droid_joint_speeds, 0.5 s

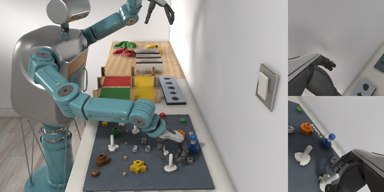R joints 89 50 -57 40 92 -67 -42, 669 -489 56, 0 0 -100, 91 42 0, 34, tips 15 22 124, 21 71 125, 4 72 125. L joints 128 12 -55 72 66 -115 51, 561 81 413, 0 0 -100, -100 0 0, 96, tips 15 12 123, 21 -106 124, 4 -106 125. Torso joints 180. Base. Camera 702 -1308 652, -14 90 -41, 99 15 0

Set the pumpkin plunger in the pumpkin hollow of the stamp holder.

[0.00, 0.00, 0.00, 0.00, 0.00, 0.00, 0.00, 0.76, 0.000, 0.011, 0.000, 0.000, -0.012, 0.000, 0.000, -0.016, -0.001, 0.00, 0.00, 0.00, 0.00, 0.00, 0.00, 0.00, 0.00, 0.000, 0.000, 0.000, 0.000, 0.000, 0.000, 0.000, 0.000, 0.000, 0.000, 0.000, 0.000, 0.000]
